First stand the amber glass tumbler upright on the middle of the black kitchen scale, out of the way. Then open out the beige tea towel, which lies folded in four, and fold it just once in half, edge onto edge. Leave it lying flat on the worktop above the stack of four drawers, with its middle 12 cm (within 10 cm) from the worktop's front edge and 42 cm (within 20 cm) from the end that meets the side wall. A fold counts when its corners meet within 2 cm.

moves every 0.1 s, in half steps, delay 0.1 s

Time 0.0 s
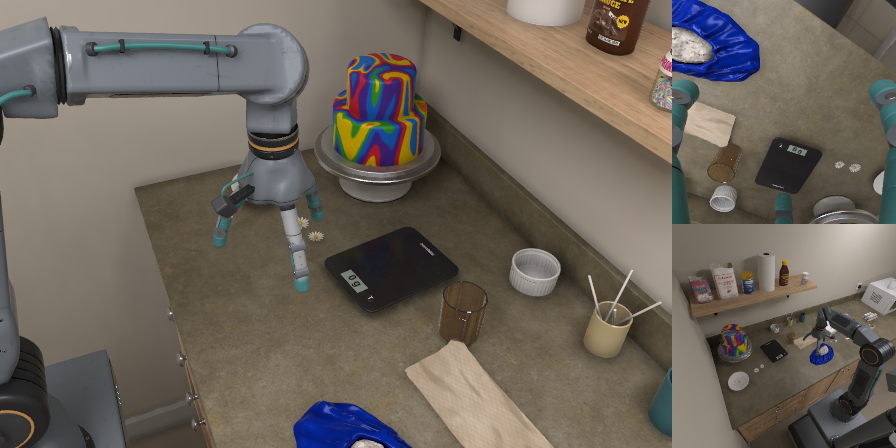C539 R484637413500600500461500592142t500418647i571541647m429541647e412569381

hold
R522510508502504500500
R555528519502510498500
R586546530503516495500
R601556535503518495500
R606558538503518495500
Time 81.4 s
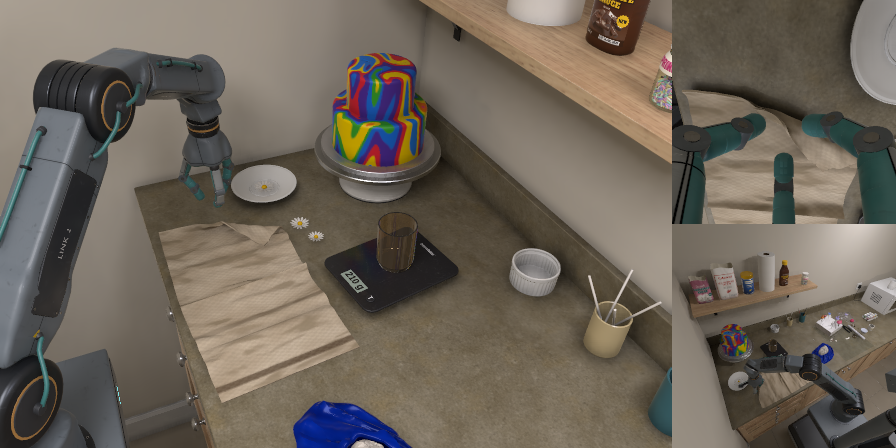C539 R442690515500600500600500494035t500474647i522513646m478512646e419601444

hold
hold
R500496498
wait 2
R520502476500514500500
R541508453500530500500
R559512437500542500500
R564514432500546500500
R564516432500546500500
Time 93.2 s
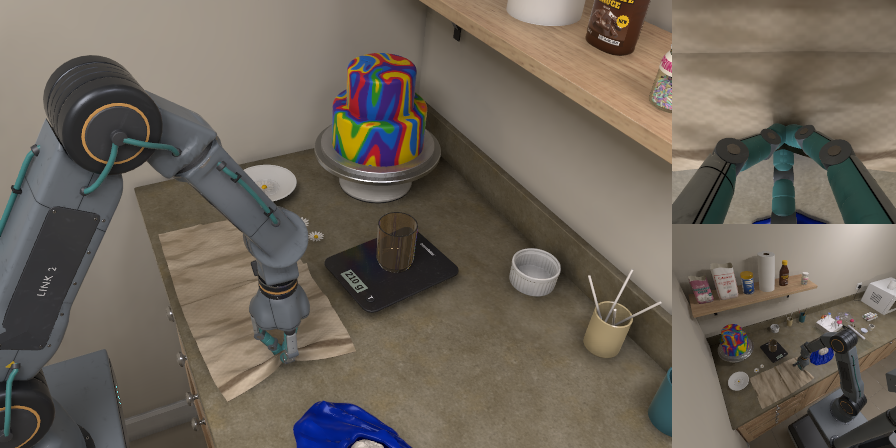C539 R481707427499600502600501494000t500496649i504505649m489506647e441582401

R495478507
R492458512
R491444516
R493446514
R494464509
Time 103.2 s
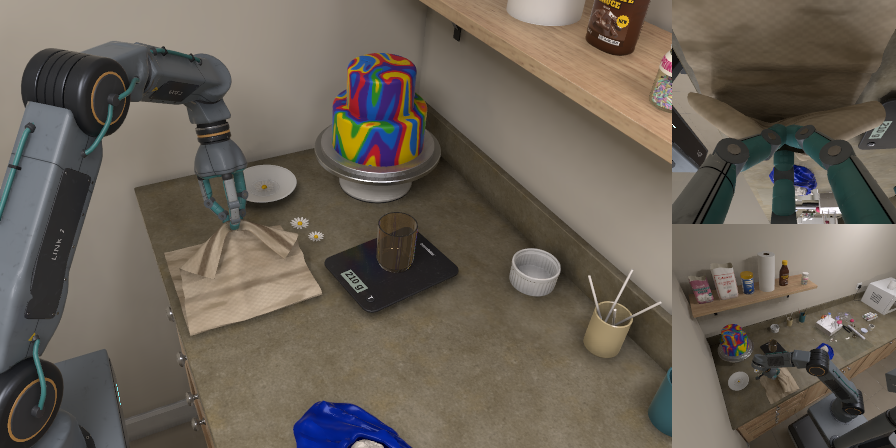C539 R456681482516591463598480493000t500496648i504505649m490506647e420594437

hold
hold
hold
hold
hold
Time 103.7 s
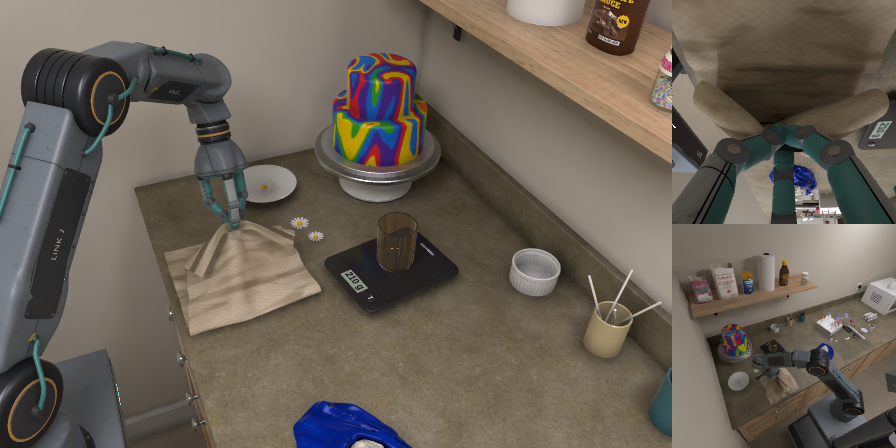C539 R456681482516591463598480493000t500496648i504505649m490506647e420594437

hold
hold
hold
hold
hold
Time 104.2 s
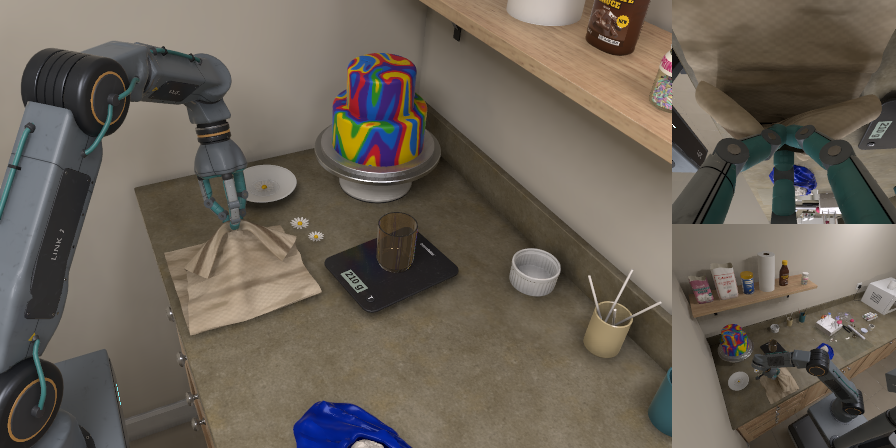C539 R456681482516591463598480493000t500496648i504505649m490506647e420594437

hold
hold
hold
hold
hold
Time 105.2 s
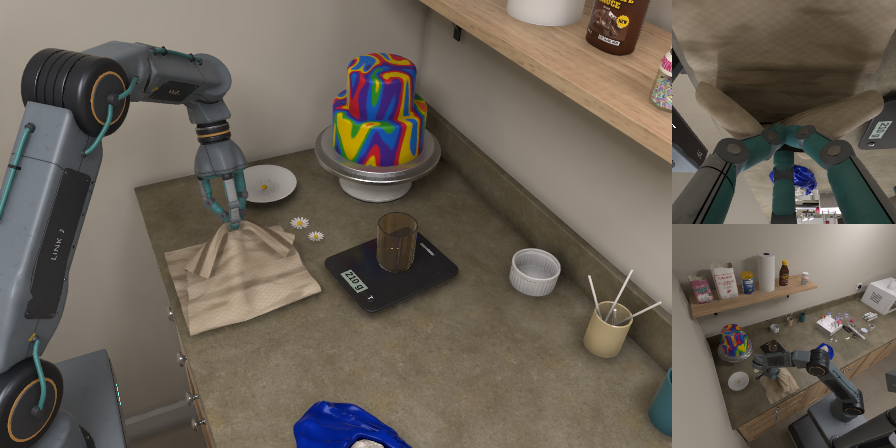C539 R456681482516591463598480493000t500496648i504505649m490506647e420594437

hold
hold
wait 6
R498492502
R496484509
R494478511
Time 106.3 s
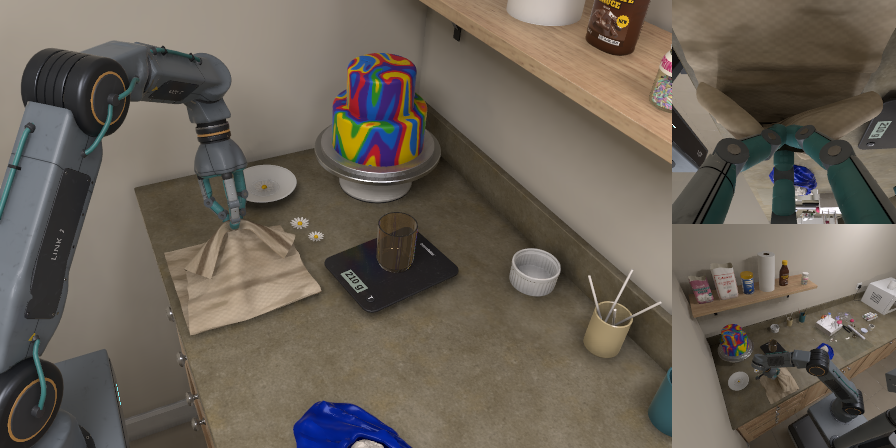C539 R456680482516591463598480493000t500496648i504505649m490506647e420594437

R494478511
R496484509
hold
hold
hold
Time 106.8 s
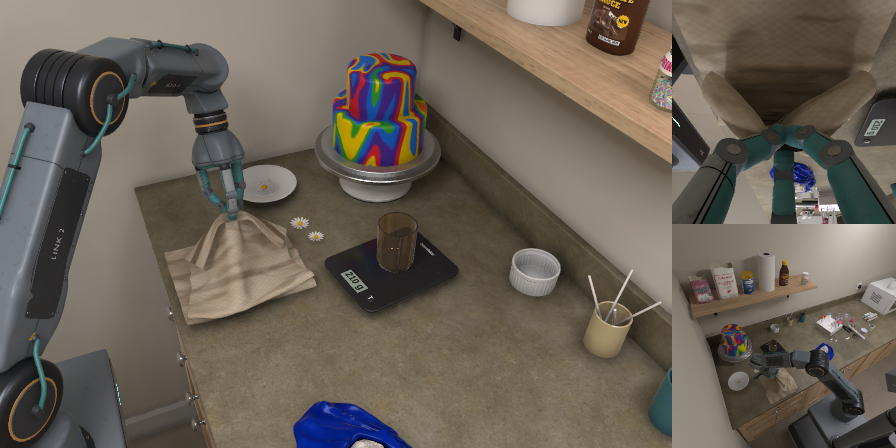C539 R455678484516591463598480493000t500496648i504505649m490506647e420594438

hold
hold
hold
hold
hold
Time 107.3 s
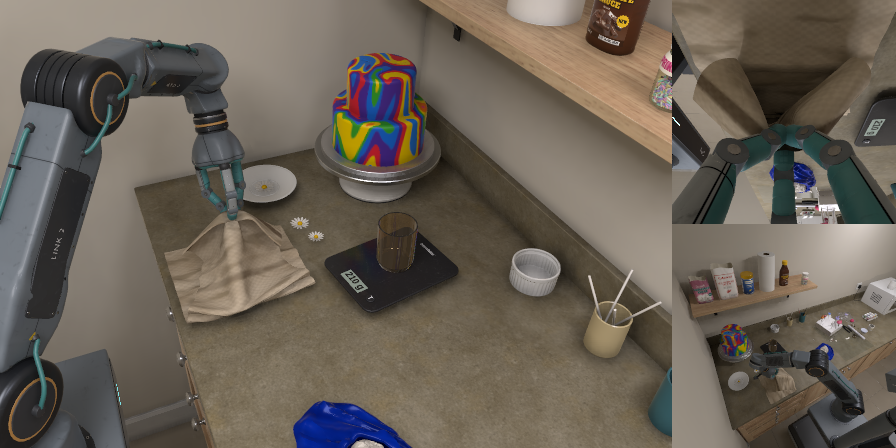C539 R455678484516591463598480493000t500496648i504505649m490506647e420594438

hold
hold
hold
hold
hold
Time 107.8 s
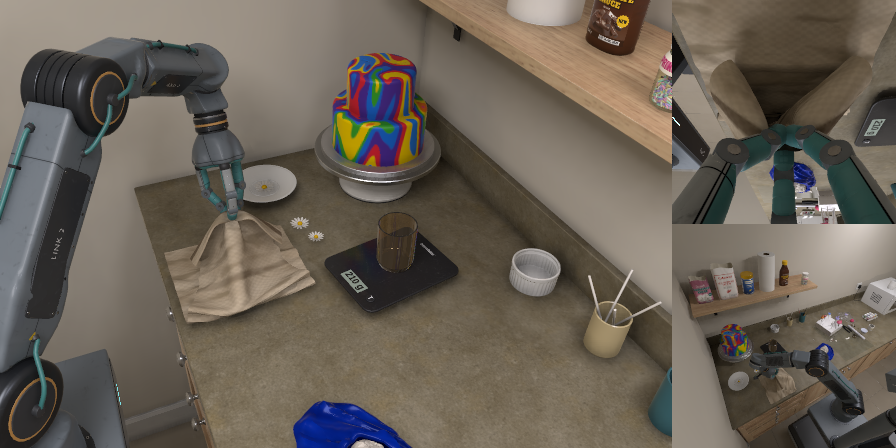C539 R455678484516591463598480493000t500496648i504505649m490506647e420594438

hold
hold
hold
hold
hold
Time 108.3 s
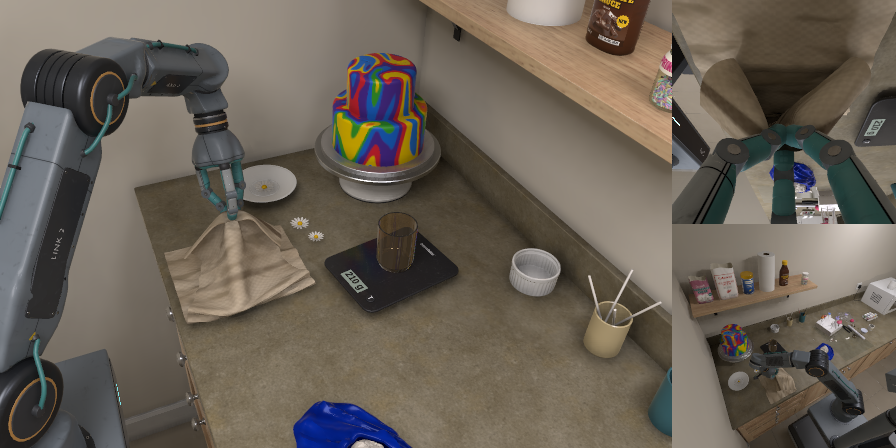C539 R455678484516591463598480493000t500496648i504505649m490506647e420594438

hold
hold
hold
hold
hold
hold
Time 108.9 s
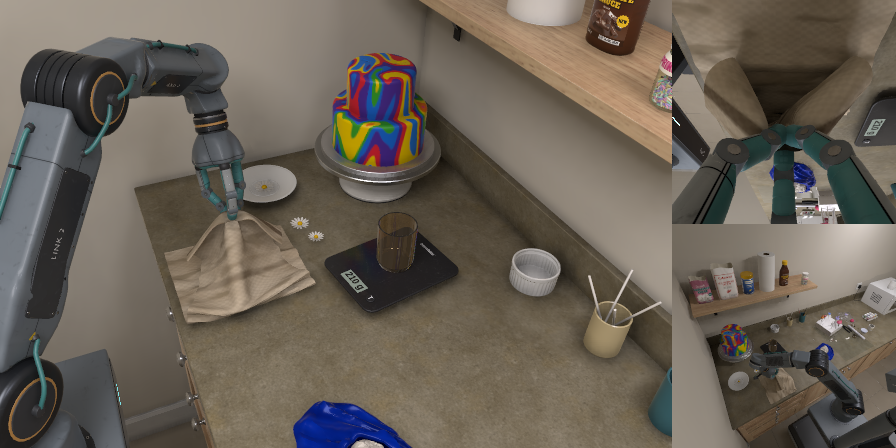C539 R455678484516591463598480493000t500496648i504505649m490506647e420594438

hold
hold
R500500500
R494516511498500500500
R489534525
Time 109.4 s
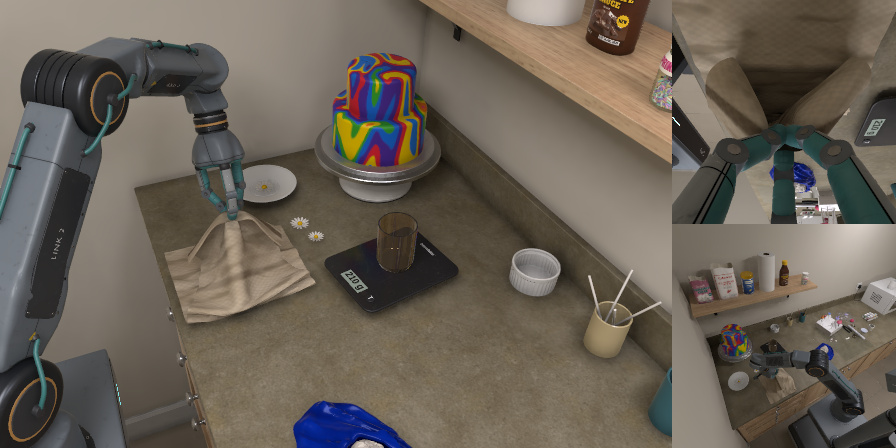C539 R455678484516591463598480493000t500496648i504505649m490506647e420595438

R484552534496500499500
R485558536
R484562532498500498500
R488564529498500498500
R488562523
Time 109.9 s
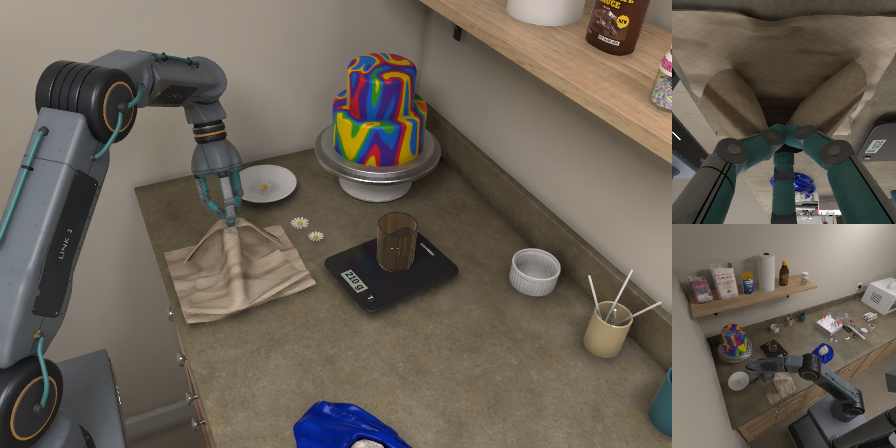C539 R452689491516590460598479494000t500496648i504505649m490506647e419604447

R492558520
R493552516
R493548514
R494544511
R496540509
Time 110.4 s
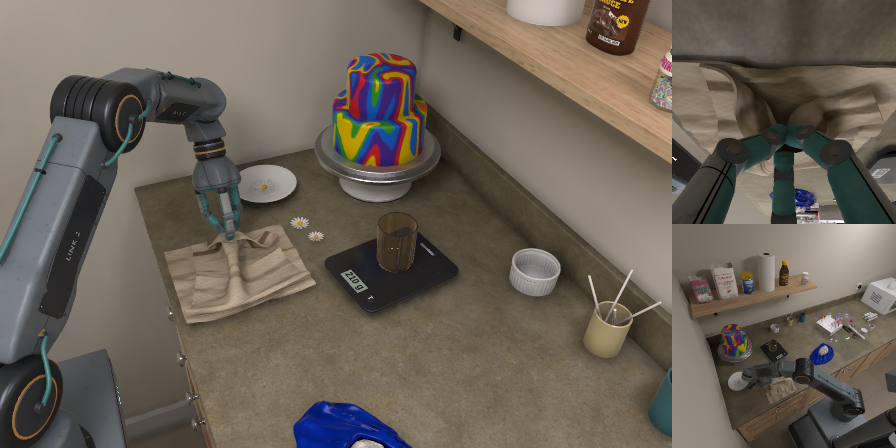C539 R450701496517590459598479494000t500496648i504505649m490506647e420611453

R497526505
hold
hold
hold
hold
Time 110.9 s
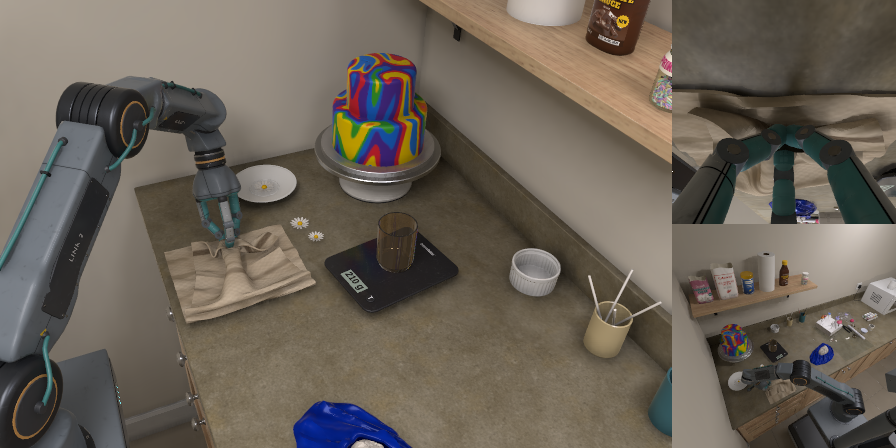C539 R450705497517590460598479494000t500496648i504505649m490506647e420613454

R504462489502500500500
R510426478504500501500
R514396469
R515388462507500503500
R519386453507500505500
R524386440509500504500
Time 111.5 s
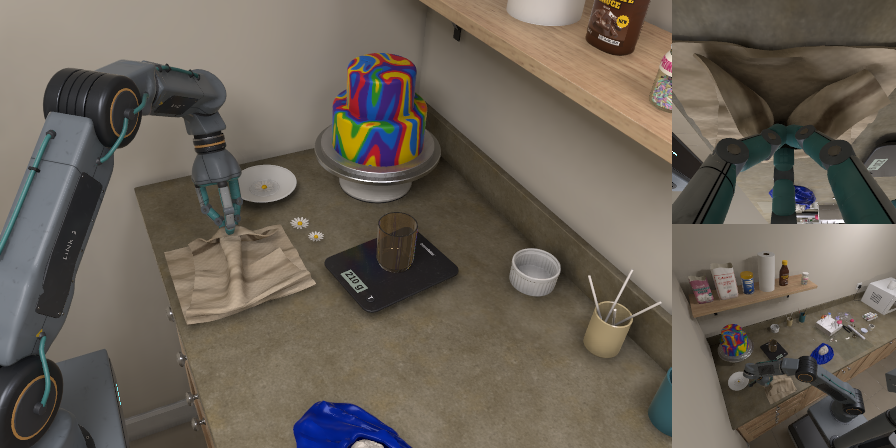C539 R452689492516591463598480493000t500496648i504505649m490506647e419601444

R530388429511500506500
R531392422511500506500
R534398416511500506500
R535404411511500506500
R538412407513502505500
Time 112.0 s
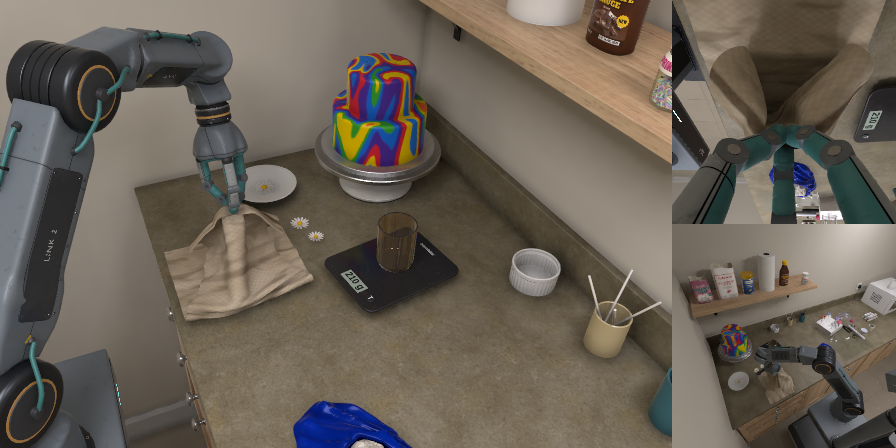C539 R458667478512595471598485492000t500496648i504505649m490506647e420584425

R542422404513502505500
R542438404513500505500
R538452407511500506500
R537466411511500506500
R534476418511500504500
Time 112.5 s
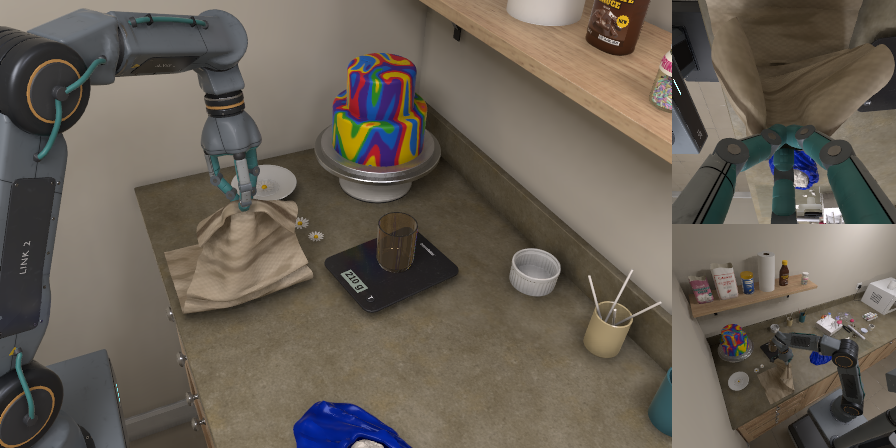C539 R466654459508598480599490490000t500496648i504505649m490506647e418575405

R524486440
R514492467
hold
hold
hold
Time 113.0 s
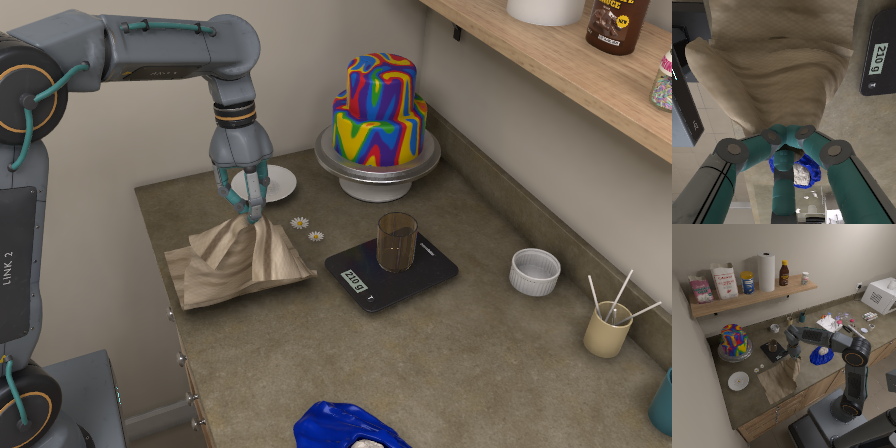C539 R470652450507598484599491490000t500496648i504505649m490506647e417573400

hold
hold
hold
hold
hold
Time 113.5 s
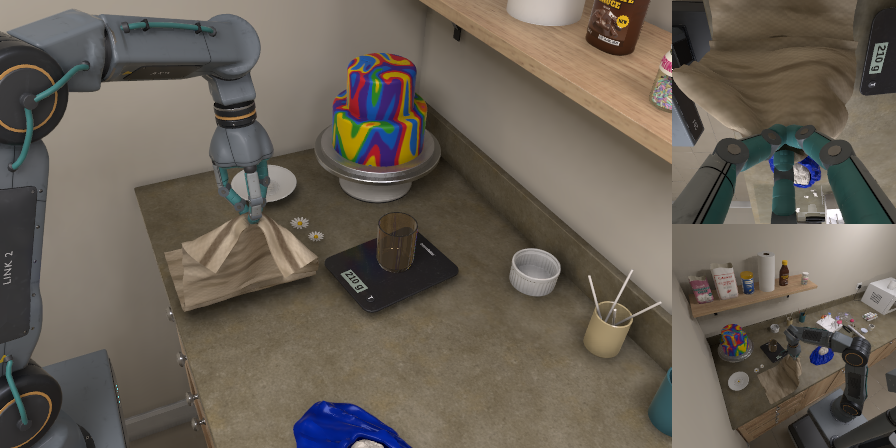C539 R470651450507598484599491490000t500496648i504505649m490506647e417573400

hold
hold
hold
hold
hold
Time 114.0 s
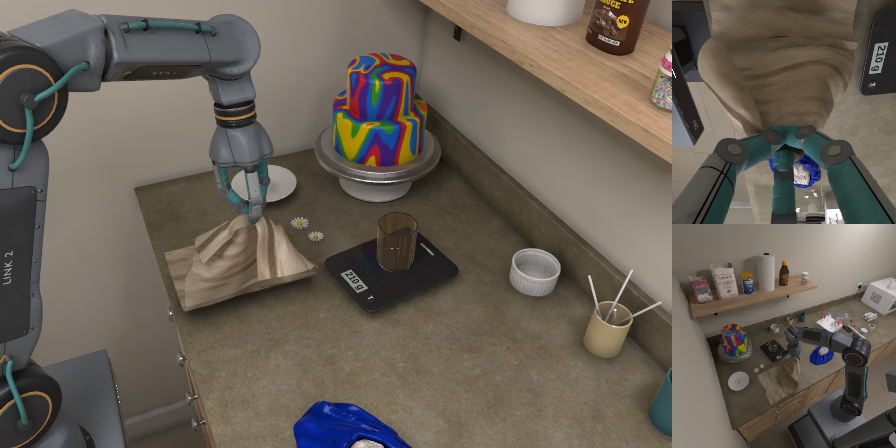C539 R470652450507598484599491490000t500496648i504505649m490506647e417573400

hold
hold
hold
hold
hold
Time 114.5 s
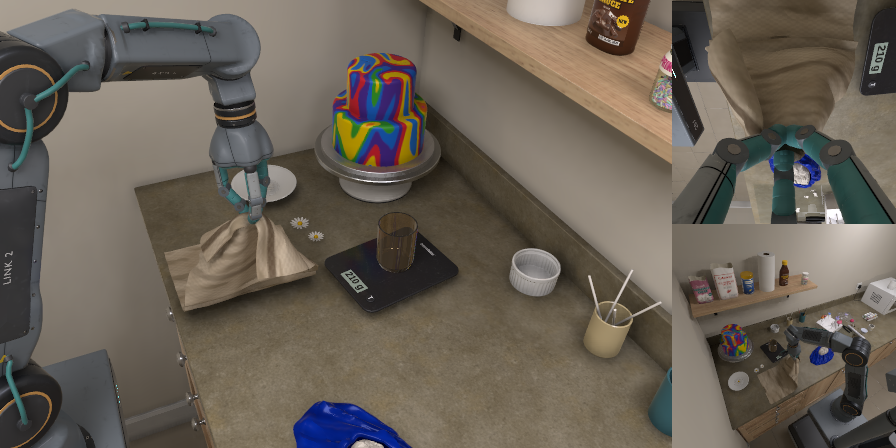C539 R470652450507598484599491490000t500496648i504505649m490506647e417573400

hold
hold
hold
hold
hold
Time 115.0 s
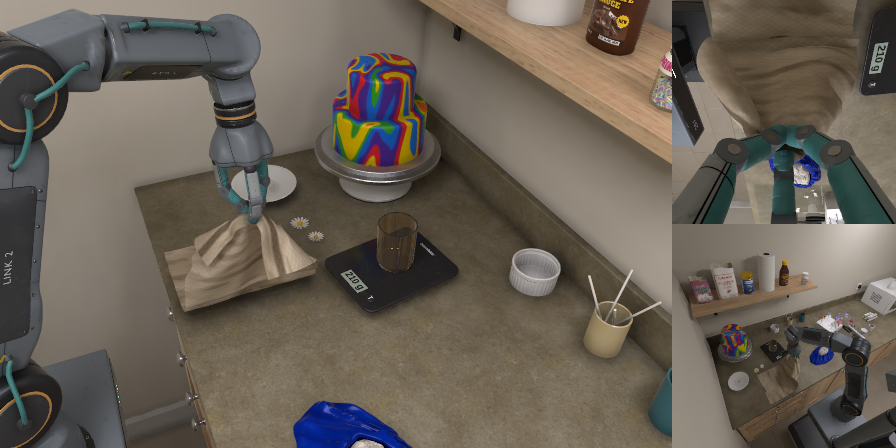C539 R470651450507598484599491490000t500496648i504505649m490506647e417573400

hold
hold
hold
hold
hold
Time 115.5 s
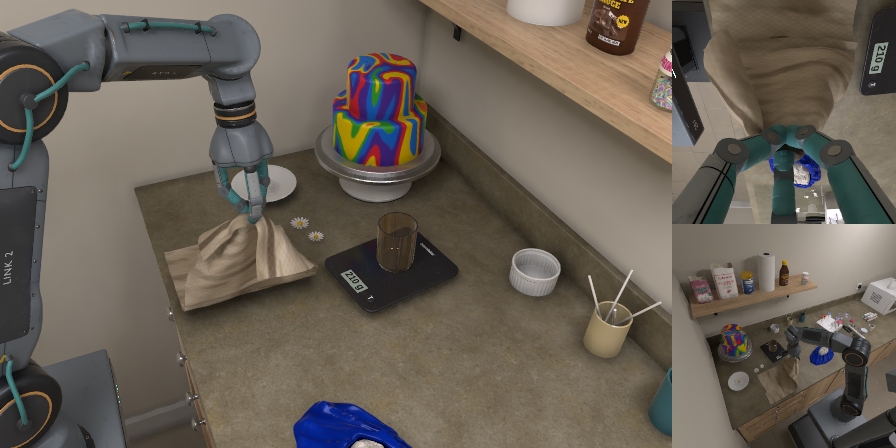C539 R470652450507598484599491490000t500496648i504505649m490506647e417573400

hold
hold
hold
hold
hold
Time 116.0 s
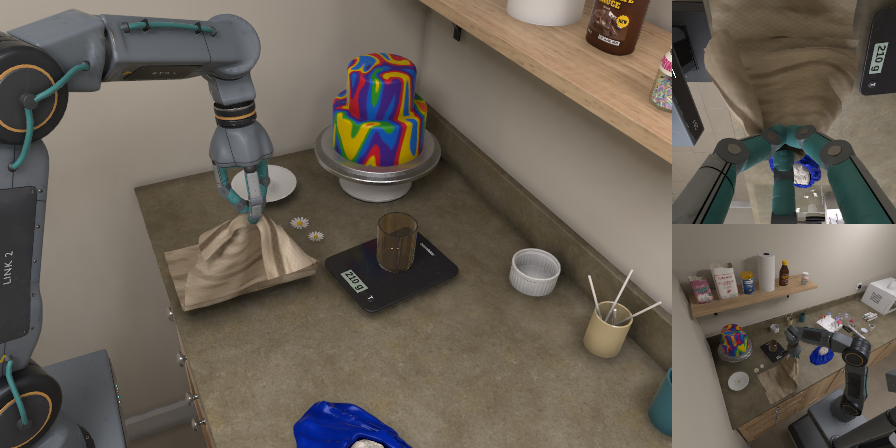C539 R470651450507598484599491490000t500496648i504505649m490506647e417573400

hold
hold
hold
hold
hold
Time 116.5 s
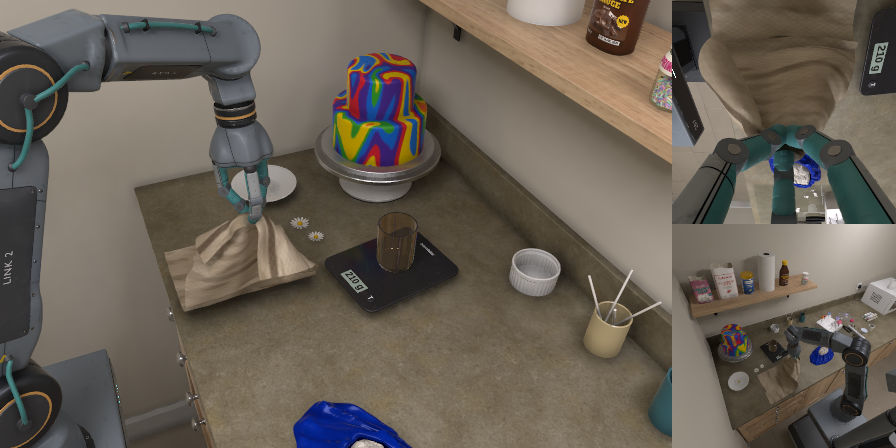C539 R470651450507598484599491490000t500496648i504505649m490506647e417573400

hold
hold
hold
hold
hold
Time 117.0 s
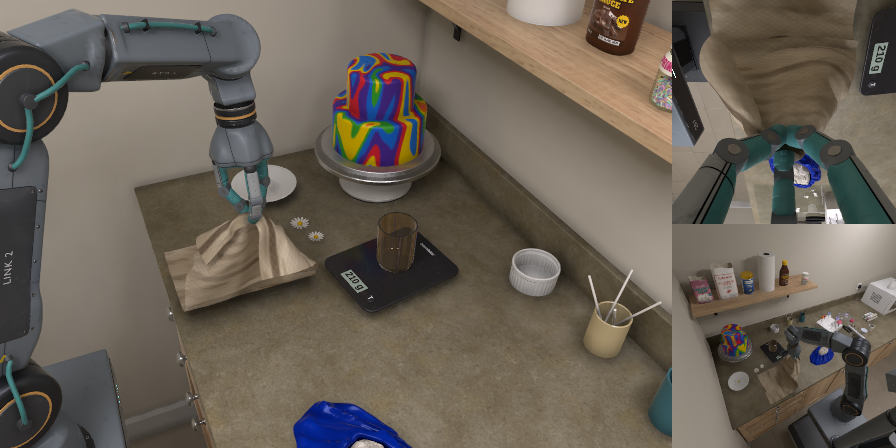C539 R470652450507598484599491490000t500496648i504505649m490506647e417573400

hold
hold
hold
hold
hold
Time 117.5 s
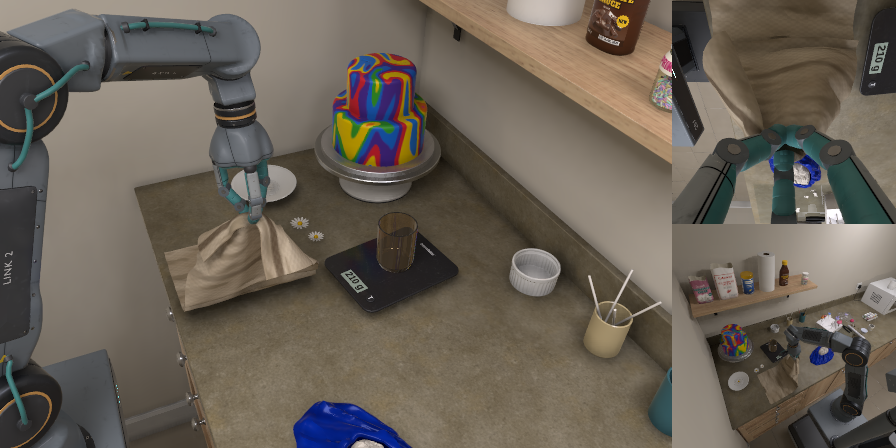C539 R470651450507598484599491490000t500496648i504505649m490506647e417573400

hold
hold
hold
hold
hold
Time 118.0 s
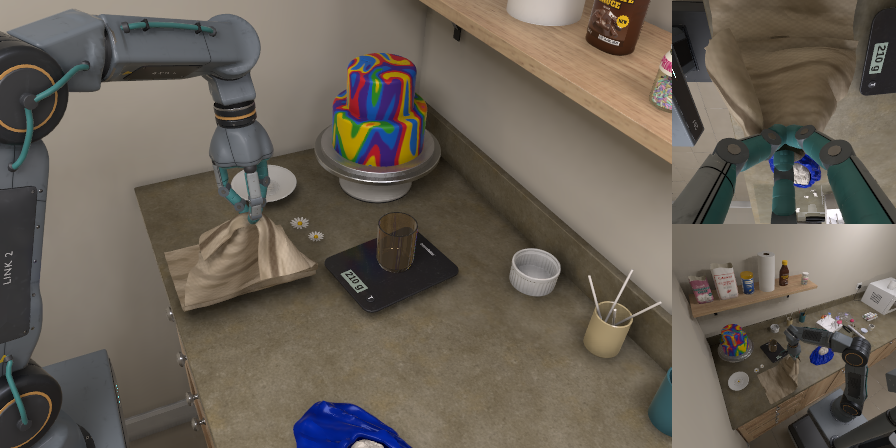C539 R470652450507598484599491490000t500496648i504505649m490506647e417573400

hold
hold
hold
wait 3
R502504491501484504500
R505510487501470506500
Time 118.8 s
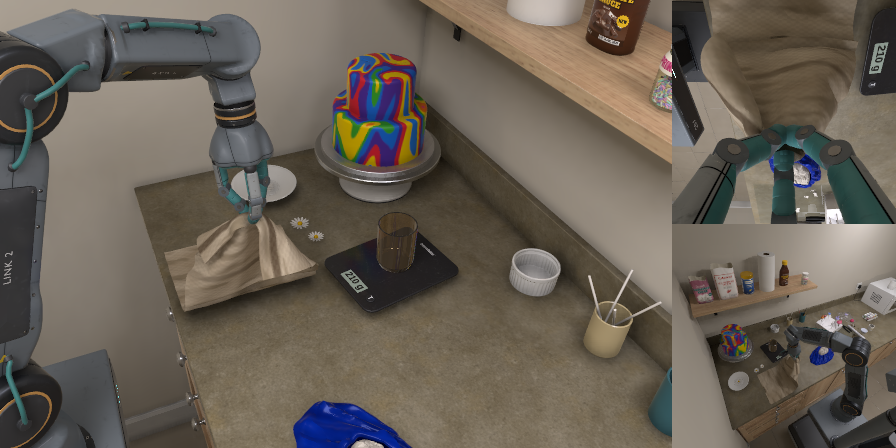C539 R470652450507598484599492492000t500496648i504505649m490506647e417573400

R507514482504458507500
R509516482504454507500
R507516482504452507500
R507516482504452507500
R507516482504452507500
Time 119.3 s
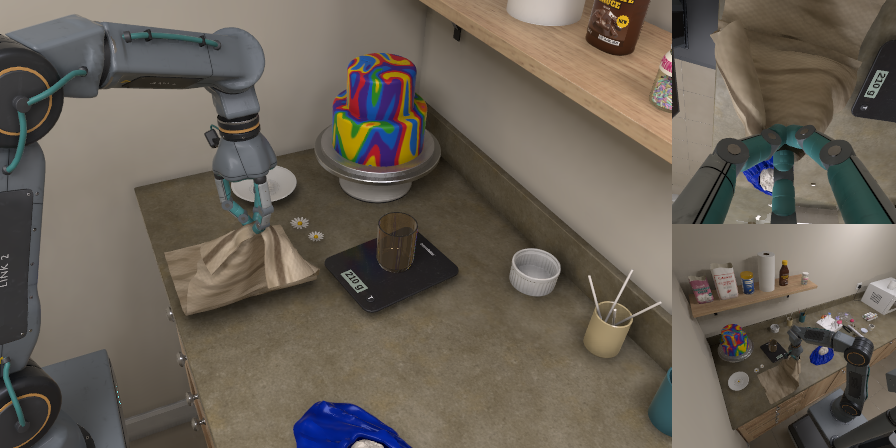C539 R471655447506599488597497523000t500496648i504505649m489506647e417572397

R508516480504452507500
R509516482502452508500
R509514482502452508500
R507516482502452508500
R507514482504454507500
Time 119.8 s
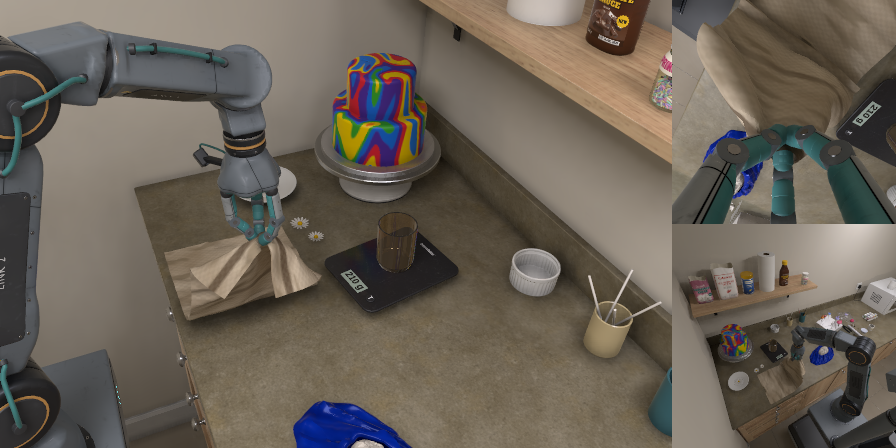C539 R472659443504600492583501555000t500496648i504505649m489505647e417572395

R505510487503468505500
hold
R502502498500492500500
R500500498
hold
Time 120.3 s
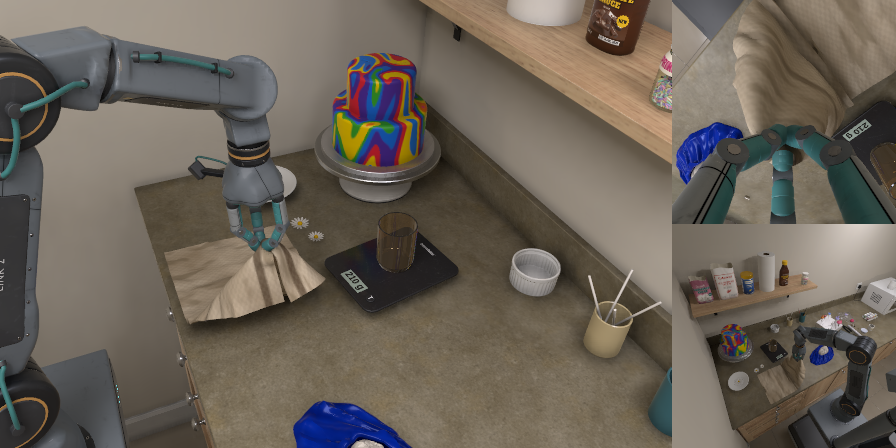C539 R473660442503600494575502567000t500496648i504505649m489505647e418572394

hold
hold
hold
hold
hold
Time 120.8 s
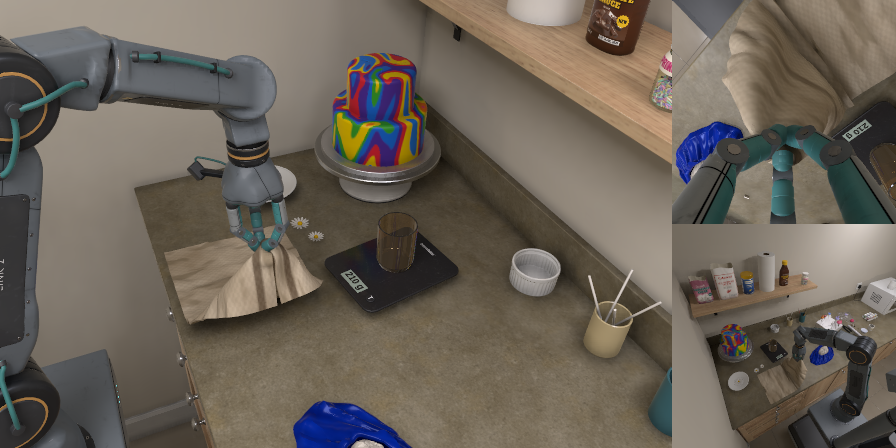C539 R473660442503600493574502567000t500496648i504505649m489505647e418572394

hold
hold
hold
hold
hold
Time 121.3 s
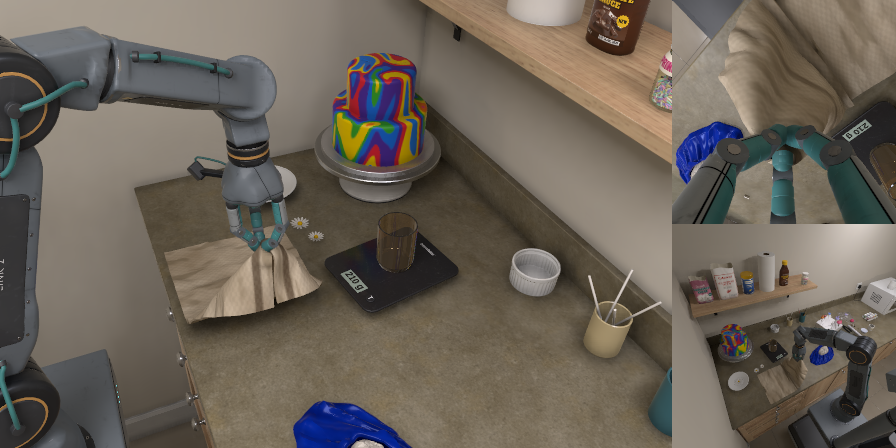C539 R473660442503600493574502567000t500496648i504505649m489505647e418572394

hold
hold
hold
hold
hold
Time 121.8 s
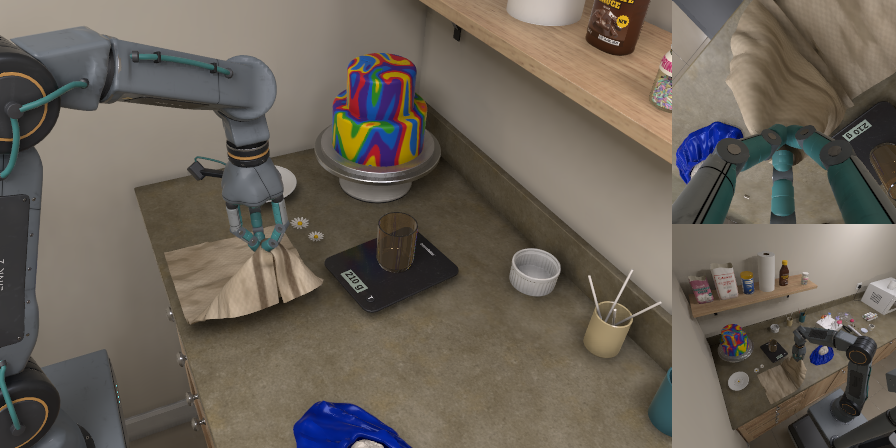C539 R473660442503600493574502567000t500496648i504505649m489505647e418572394

hold
hold
hold
hold
hold
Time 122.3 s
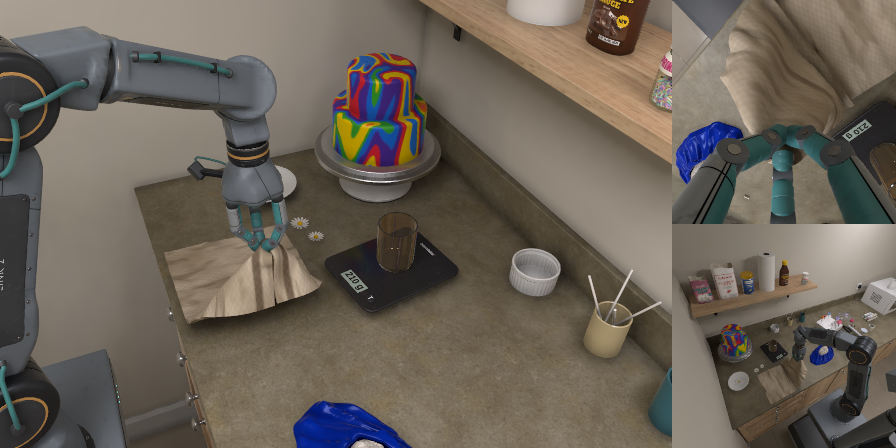C539 R473660442503600493574502567000t500496648i504505649m489505647e418572394

hold
hold
hold
hold
R495492507500516500500
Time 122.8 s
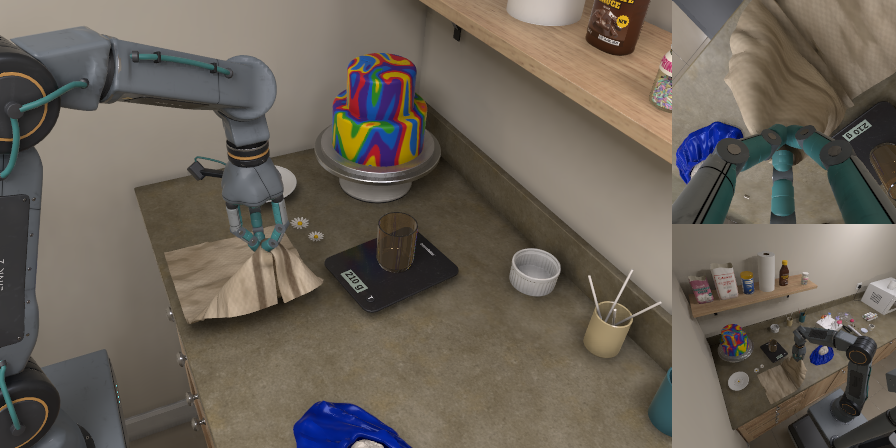C539 R473660442503600493574502567000t500496648i504505649m489505647e418572394

R493488518502532498500
R489484525501544496500
R489482527501548496500
R487482527501550496500
R488484529501550496500
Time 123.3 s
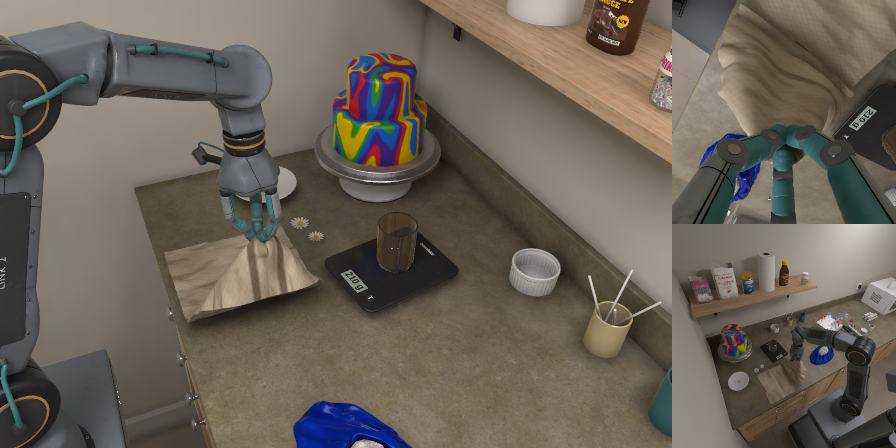C539 R471657446503600493590500544000t500496648i504505649m489505647e417572396

R487486527501550496500
R488486529499548496500
R482488540499548496500
R476492554497548495500
R471502567494546493500
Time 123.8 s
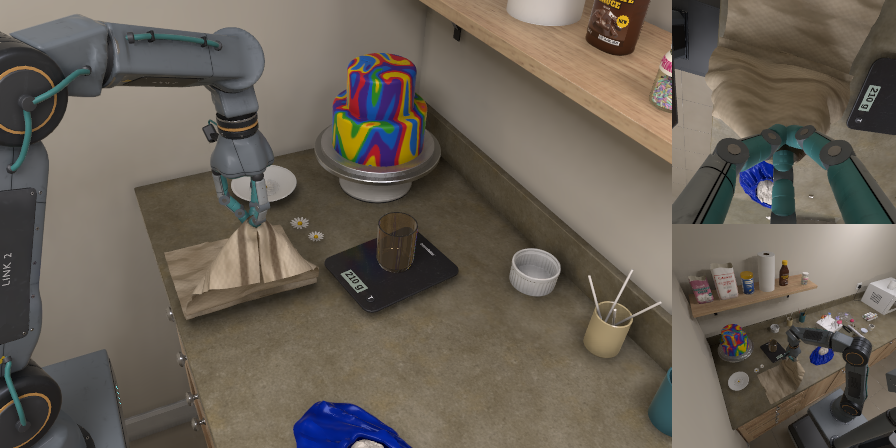C539 R468655454504600491599497510000t500496648i504505649m489505647e418573400

R468516574494542491500
R464544583492530491500
R461566588491516494500
R461584590489506494500
R463594587489502494500
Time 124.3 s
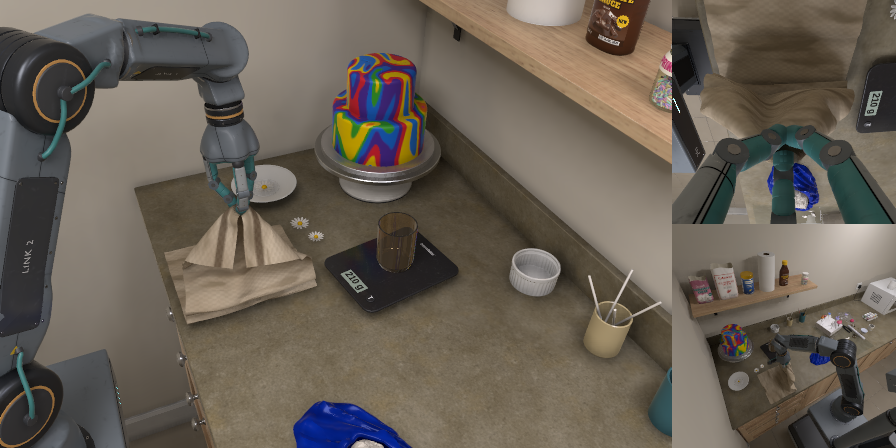C539 R461664471507598483599491490000t500496648i504505649m489505647e420580416

R463596581489500494500
R465594577491500496500
R466592572491500496500
R469590568491500496500
R472588561489500494500
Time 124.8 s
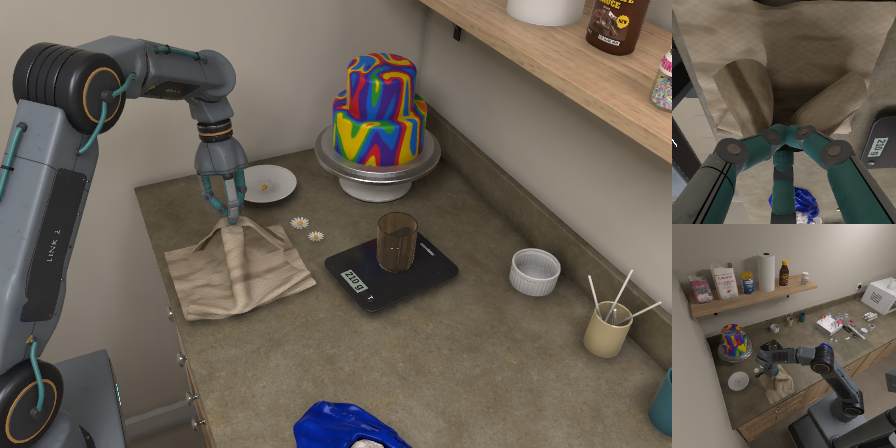C539 R454684487510596475599487491000t500496648i504505649m489505647e421593436

R476584554489500494500
R481580545489500494500
R483574536491500496500
R487564525493500495500
R491552516495500497500
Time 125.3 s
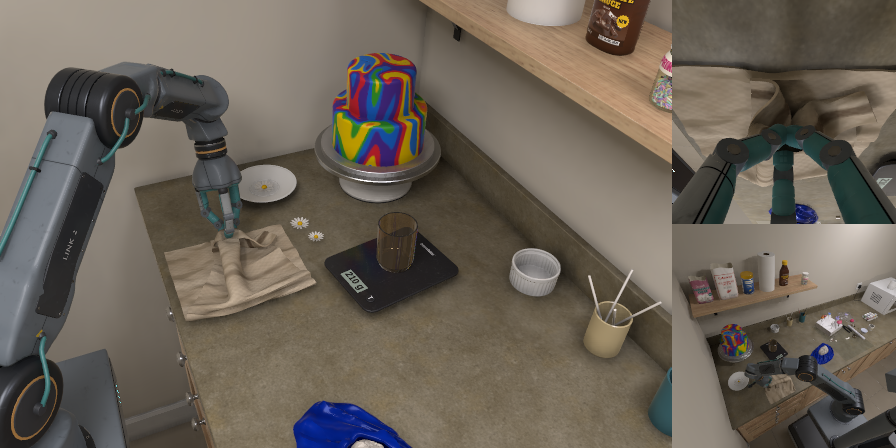C539 R450701497514593467598483492000t500496648i504505649m489505647e420608450

R496532509
hold
hold
R500500498500500500500
R500498498
hold
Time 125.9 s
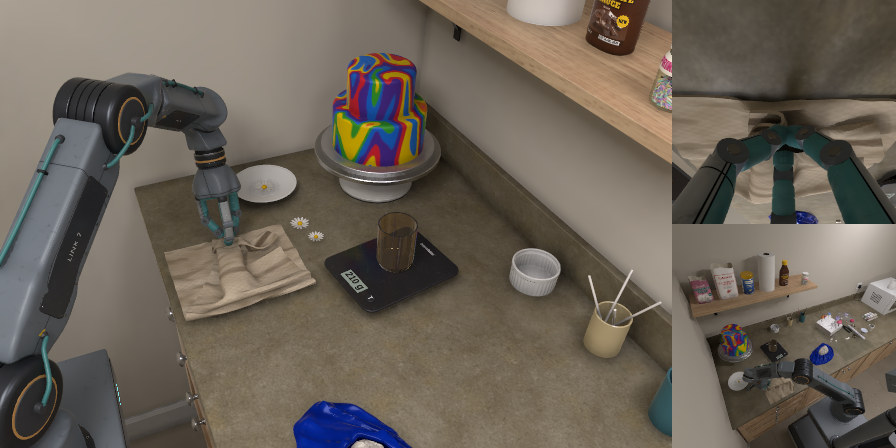C539 R449705498514593465598482492000t500496648i504505649m489505647e420611452

hold
R505460485500496502500
R512422471503492504500
R518390458506488507500
R520384449506484509500
R524384440506480511500
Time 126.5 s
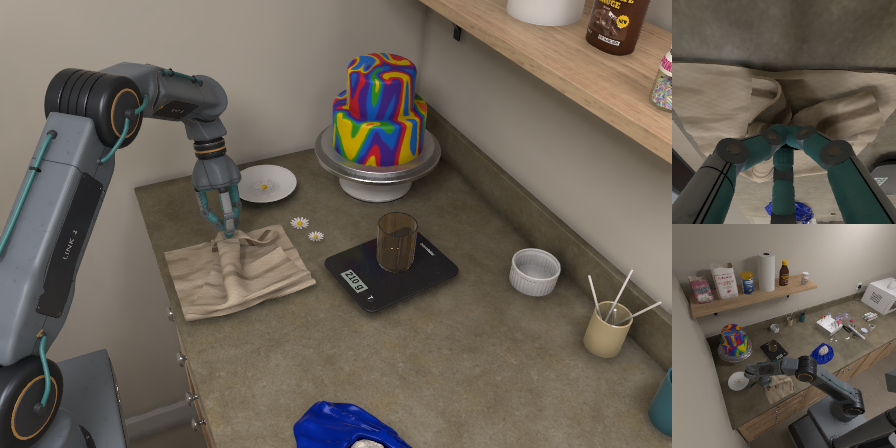C539 R451693494514594468599484497000t500496648i504505649m489505647e420600444

R529388431507476513500
R533392422509472513500
R534398418509470514500
R537406413511466514500
R539414408511464514500
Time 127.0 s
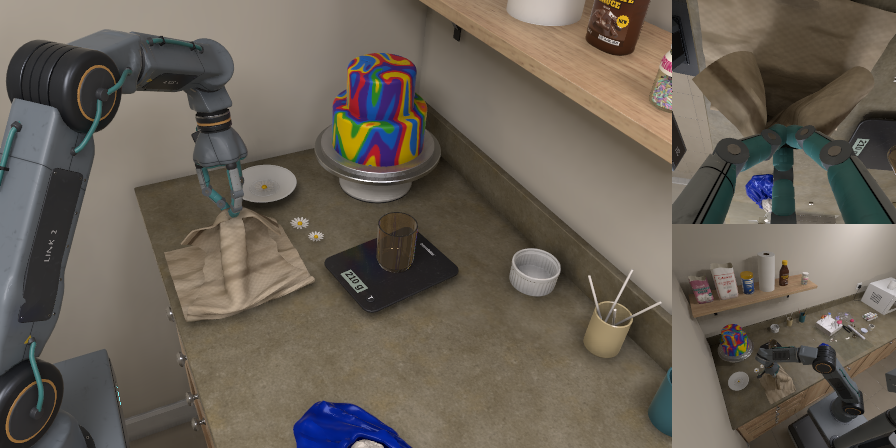C539 R457671480510597476599493515000t500496648i504505649m489505647e420584424

R540426404511460514500
R541436400511458514500
R544454393511456512500
R547468388511456512500
R550486384510456510500
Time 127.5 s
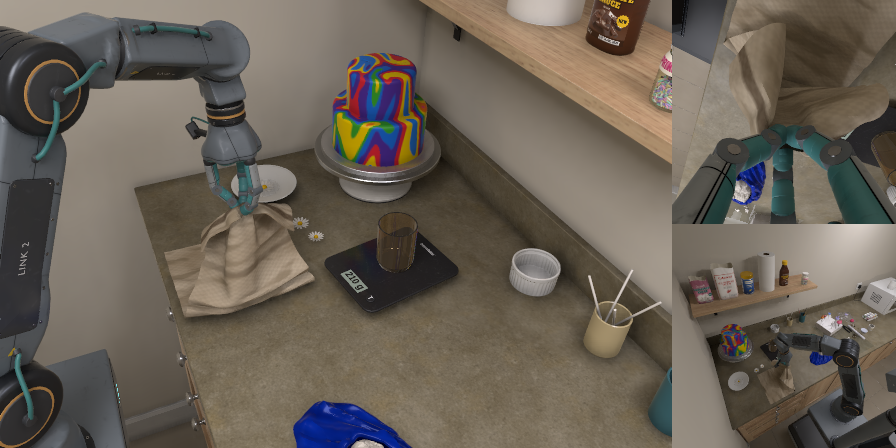C539 R464658462506599487592500539000t500496648i504505649m489505647e418576407

R549496382510460510500
R550492384510470508500i466477467
R547478388509484506500
R544454397509506504500
R540432406507526503500
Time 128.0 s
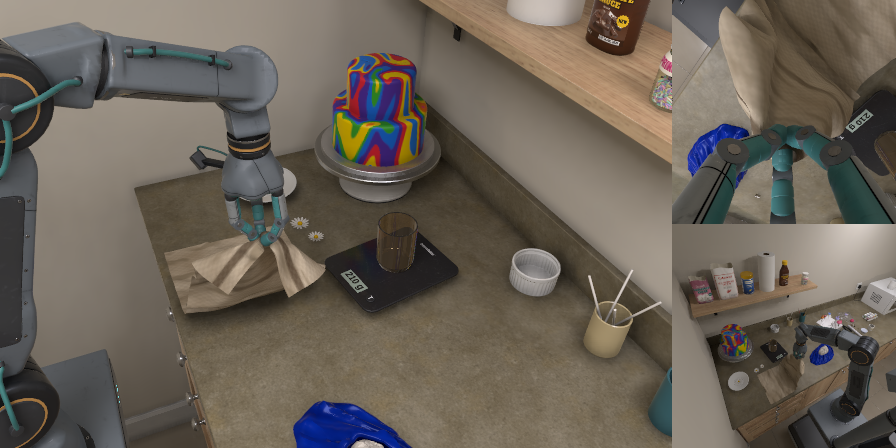C539 R475655437501600497579501561000t500496648i503505649m489505647e416570389

R538416415504540501500
R535408423502546500500
R533404430502548500500
R528402437502548498500
R526398446502548498500
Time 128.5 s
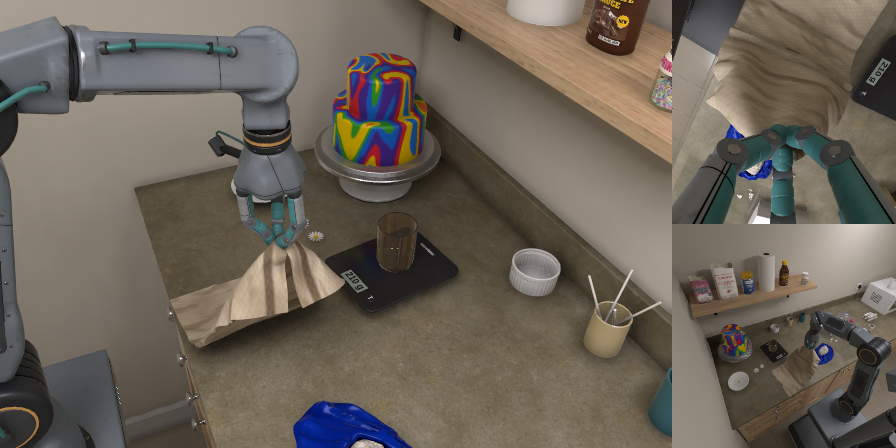C539 R483637420500600500593500536000t500496648i503505649m489505647e413569383

R521394453503548495500
R518394460503546493500
R513398465504542491500
R509402474507534486500
R506406480511526482500
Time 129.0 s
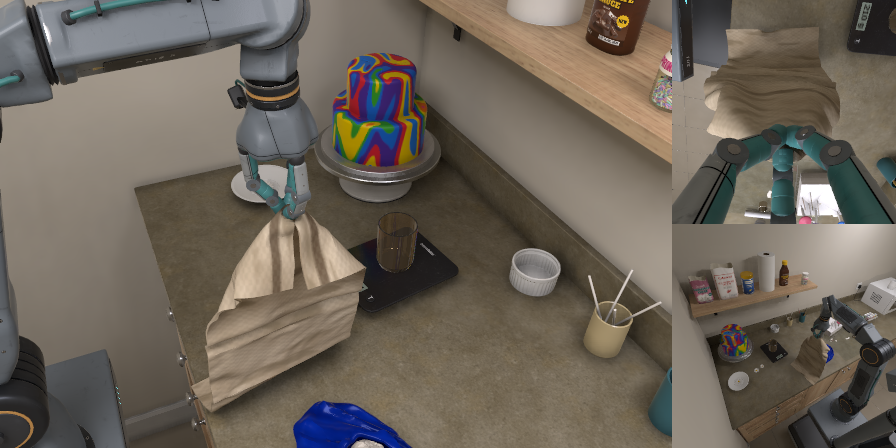C539 R487616411505600502600495504000t500496648i503505649m489505647e412569380

R503406485512522477500
R502412487512520477500
R500436492509514482500
hold
hold
